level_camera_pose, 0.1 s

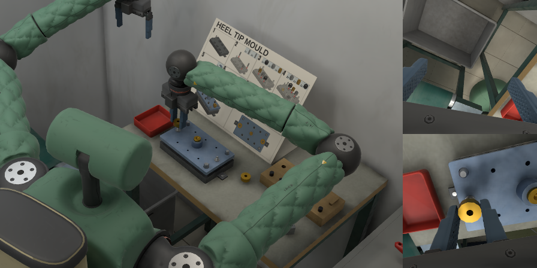R -1 1196 1407, -1 100 0, 70 1 -71, 29. L -164 1094 1757, 0 100 0, 84 0 -54, 110. Camera 1283, 4 66 75, 100 -6 0
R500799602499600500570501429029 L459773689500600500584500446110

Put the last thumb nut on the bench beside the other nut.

R502794599499600500570501429019 L459774689500600500584500446110
